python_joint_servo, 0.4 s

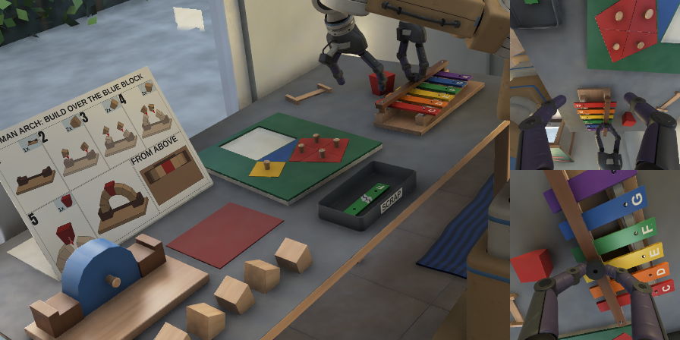R joints 113 2 -112 88 -69 20 24, 405 -87 79, -1 0 -100, -87 48 0, 21, tips 0 -19 145, 0 19 145. L joints 124 41 -109 107 -67 32 -23, 388 207 173, -5 -33 -94, 100 -8 -2, 89, tips 0 53 146, 0 -53 147. Torso joints 380. Base. Camera -365 1478 749, 58 -67 -46, -79 -59 -13
right.servo_j([1.970, 0.042, -1.958, 1.533, -1.211, 0.350, 0.424])
right.gripper.move(0.021)
right.move_thumb(0.000, -0.019, 0.145)
right.move_index(0.000, 0.019, 0.145)
left.servo_j([2.163, 0.723, -1.899, 1.864, -1.164, 0.558, -0.405])
left.gripper.move(0.089)
left.move_thumb(0.000, 0.053, 0.146)
left.move_index(0.000, -0.053, 0.147)
torso.move(0.380)
base.move(0.000, 0.000, 0.000)

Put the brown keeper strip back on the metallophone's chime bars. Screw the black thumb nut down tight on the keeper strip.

right.servo_j([1.961, 0.045, -1.949, 1.524, -1.219, 0.345, 1.309])
right.gripper.move(0.006)
right.move_thumb(0.000, 0.004, 0.134)
right.move_index(0.000, -0.015, 0.128)
left.servo_j([2.162, 0.723, -1.899, 1.863, -1.163, 0.557, -0.407])
left.gripper.move(0.090)
